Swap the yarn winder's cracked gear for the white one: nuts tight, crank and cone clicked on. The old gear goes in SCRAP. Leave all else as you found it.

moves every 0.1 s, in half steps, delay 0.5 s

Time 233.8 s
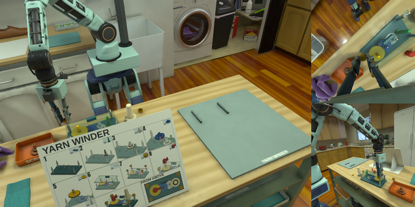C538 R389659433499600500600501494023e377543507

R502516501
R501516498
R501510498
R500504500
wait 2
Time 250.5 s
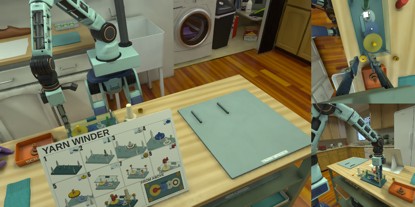C538 R389665434500600501558501418036e385541503

hold
hold
R500500500500500500481
hold
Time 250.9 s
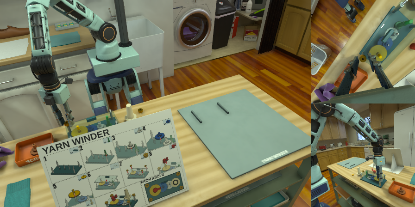C538 R390664434500600501599501485036e377544505

hold
hold
hold
hold
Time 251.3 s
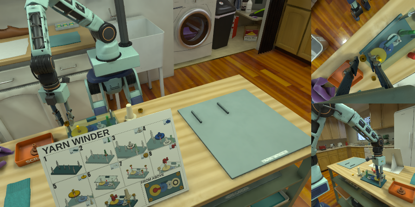C538 R389664434500600500600500495036e376544506

R500500500500508500490
R500500500500548500500
R500500500500588500500
R500500500500606500500
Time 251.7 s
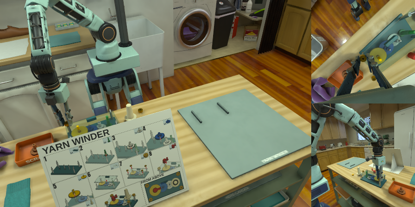C538 R389664434500600500600500495024e376544506

R500500500500612500500e530488492
R500500500500612500500
R500500500500608500500
R500500500500608500500
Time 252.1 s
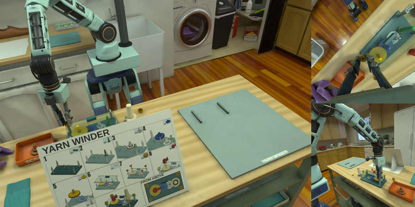C538 R389664434500600500598500480024e378543505

R500500500500612500500
R500500500500612500500
R501500498500608500500
R501500498502608501500
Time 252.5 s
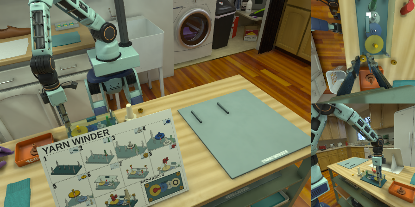C538 R389664434500600500551500414024e385540504

R501500498502610501500
R501500498500612500500
R501500498500610500500
R501500498500612500500
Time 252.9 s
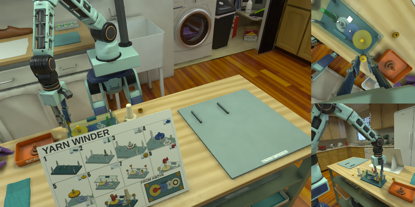C538 R389664434500600500470500404024e393538502

R501500498500612500500
R501500498500610500500
R500500500500610500500
R500500500500612500500
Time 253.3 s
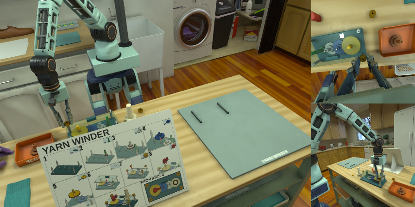C538 R389664434500600500410500457024e400537500

R500500500500612500500
R500500500500610500500e525502493
R500500500499610502500
R500500500499608502500
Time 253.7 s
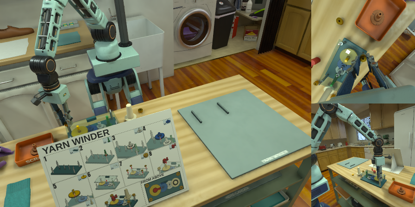C538 R389664434501600500408500538024e407537498

R500500500500610500500
R500500500500612500500
R502500501502610501500
R502500501502608501500
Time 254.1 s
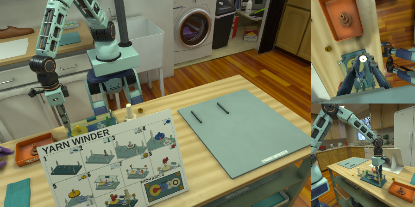C538 R389664434501600500468501595024e413537496

R502500501500608500500
R500500500500610500500
R500500500502610501500
R502500501502612501500e532514491
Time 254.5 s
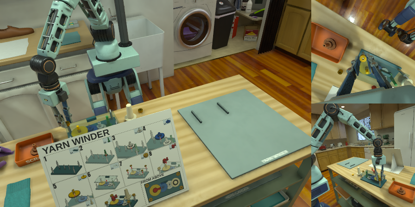C538 R389665434500600499549501587024e421538494

R502500501500606500500
R501500502500568500500
R500500500500524500500
hold
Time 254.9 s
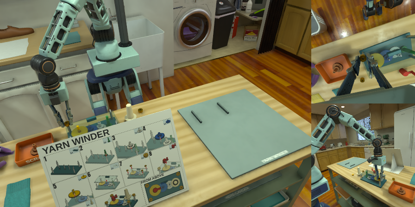C538 R389665434500600500597500524024e428540492

hold
R500500500500500500514
hold
hold
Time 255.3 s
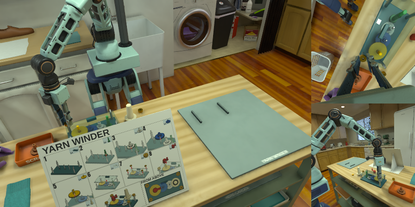C538 R389664434500600500590500457024e434543490

R500500500
hold
hold
R500488500500486500500
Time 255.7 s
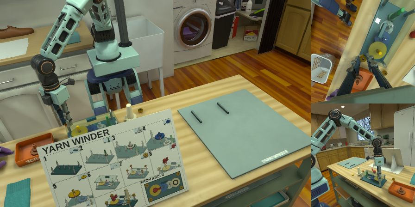C538 R389664434500600500589500454024e434543490

R500466500500462500500
R515450507500436500504
R537444517500414500500
R559452526500402500500
R576472533500400500500
